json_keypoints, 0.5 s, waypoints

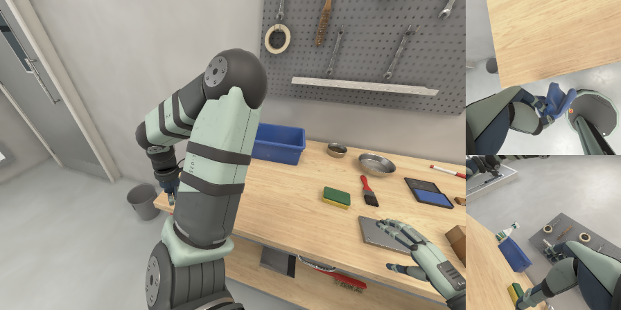R 503 109 164, 14 75 -64, 11 63 76, 81, tips 13 -10 103, 18 89 104, 3 90 105, -11 90 102. L 93 435 133, -9 -70 -71, -9 -71 70, 0, tips 13 -33 103, 14 -46 104, 5 -37 52, -8 -36 47. Camera 92 79 583, 35 72 -60, 90 -43 0
{"right": {"points": [485.9, 18.5, 241.1, 497.1, 76.8, 125.3, 508.3, 140.6, 202.2], "thumb": [12.5, -10.4, 103.3], "index": [17.7, 89.0, 104.3], "middle": [3.3, 89.6, 105.3], "ring": [-10.5, 89.9, 102.2]}, "left": {"points": [103.6, 519.1, 218.2, 92.1, 428.3, 139.9, 93.9, 442.4, 125.8], "thumb": [12.8, -32.7, 103.2], "index": [13.8, -45.7, 103.8], "middle": [5.3, -37.5, 52.4], "ring": [-8.2, -36.1, 46.9]}}

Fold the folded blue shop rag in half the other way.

{"right": {"points": [486.0, 18.7, 241.0, 497.2, 77.1, 125.3, 508.3, 140.9, 202.3]}, "left": {"points": [101.7, 517.5, 214.0, 90.1, 426.8, 135.6, 91.9, 440.9, 121.5], "thumb": [14.4, -42.3, 99.7], "index": [15.2, -36.4, 100.0], "middle": [5.3, -37.6, 52.4], "ring": [-8.2, -35.4, 46.8]}}
